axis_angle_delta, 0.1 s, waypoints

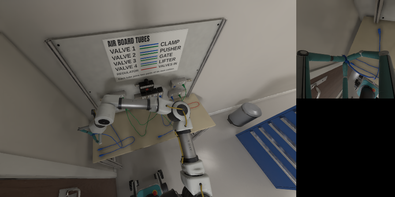R 521 249 191, 11 54 -84, -14 -83 -55, 9, tips 0 -8 166, 11 5 167, -11 5 167. Base. Head -16 53. Camera 219 -24 866, 57 -17 -80, -28 -96 0

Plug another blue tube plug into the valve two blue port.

position: -5.5 -0.6 7.1; rotation: 0.12 0.30 -0.95 1.0; gripper: 0.0; thumb: 0.0 0.1 0.0; index: -1.3 -0.3 -0.7; middle: 1.2 -0.1 -0.7
base: 0.0 0.0 0.0
head: 0.0 0.1
